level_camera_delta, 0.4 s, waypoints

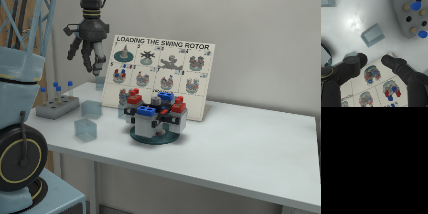R -232 328 1231, -2 100 3, -61 -4 80, 25, tips 0 -25 176, 30 124 157, 0 23 178, -30 121 160. Base. Camera 514, 1 36 93, 100 -3 0

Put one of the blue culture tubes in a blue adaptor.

R416518563501529501500t500499500i500500500m500500500r500505496
